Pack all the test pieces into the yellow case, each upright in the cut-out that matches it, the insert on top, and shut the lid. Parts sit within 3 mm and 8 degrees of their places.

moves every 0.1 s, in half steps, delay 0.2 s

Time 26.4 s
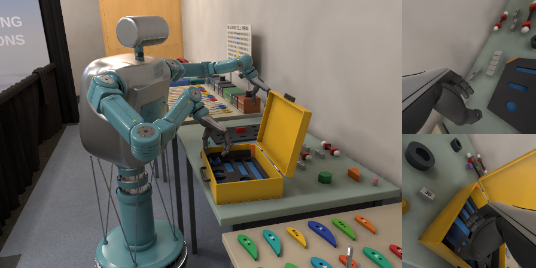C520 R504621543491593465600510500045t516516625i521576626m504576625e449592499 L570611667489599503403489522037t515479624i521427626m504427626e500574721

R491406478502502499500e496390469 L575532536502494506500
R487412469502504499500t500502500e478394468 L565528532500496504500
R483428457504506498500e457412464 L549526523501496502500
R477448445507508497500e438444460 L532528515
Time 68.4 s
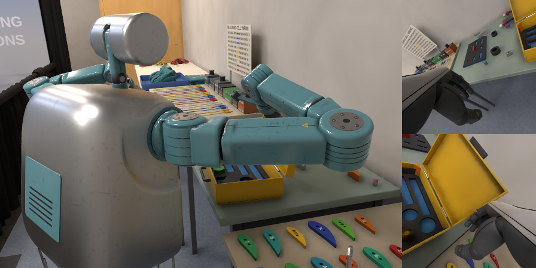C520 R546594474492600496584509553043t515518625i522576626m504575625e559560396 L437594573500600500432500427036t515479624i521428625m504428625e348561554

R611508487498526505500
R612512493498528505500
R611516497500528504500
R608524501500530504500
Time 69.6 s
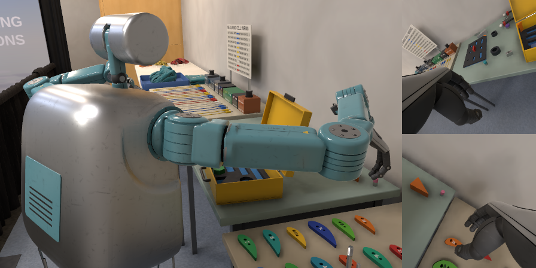C520 R607613467477597502597523493043t515518625i522576626m504575625e560568403 L437594573500600500432500427036t515479624i521428625m504428625e348561554

R518504492501506502500
R509500496501502502500
hold
hold
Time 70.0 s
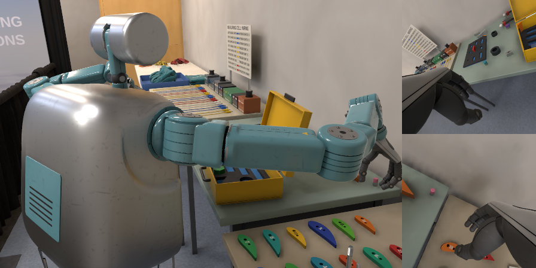C520 R613618465473596505595527485043t515518625i522576626m504575625e560569406 L437594573500600500432500427036t515479624i521428625m504428625e348561554

hold
B503502500
B512508501
B524515502
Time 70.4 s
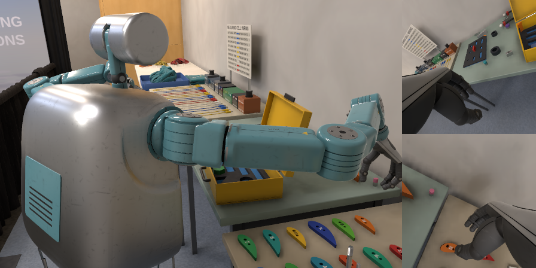C520 R613618465473596505595527485043t515518625i522576626m504575625e560569406 L437594573500600500432500427036t515479624i521428625m504428625e348561554

B536521503
B544526503
B548529503
B548529503
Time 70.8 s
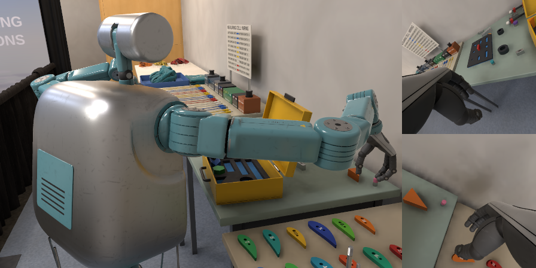C520 R616618480473596505595527486043t515518625i522576626m504575625e563569418 L439594587500600500433500426036t515479624i521428625m504428625e350561565

B545527503
B538522503
B528516502
B516510501
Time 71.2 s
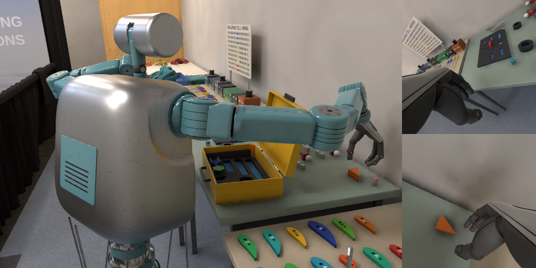C520 R620618503473596504595527487043t515518625i522576626m504575625e568569443 L442594609500600500433500426036t515479624i521428625m504428625e354561589

hold
hold
hold
hold
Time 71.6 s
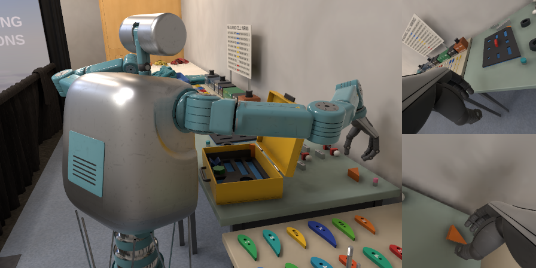C520 R622618513473596504595527487043t515518625i522576626m504575625e570569454 L443594618500600500434500425036t515479624i521428625m504428625e355561598

hold
hold
hold
R501504502
R503510501
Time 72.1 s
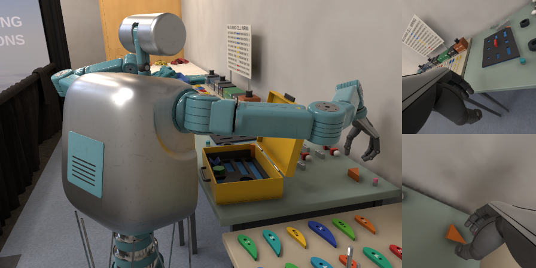C520 R622618513473596504595527487043t515518625i522576626m504575625e570569453 L443594618500600500434500425036t515479624i521428625m504428625e355561598

R503520503
R503528503500498500500
R503532503
R503530503500500500500
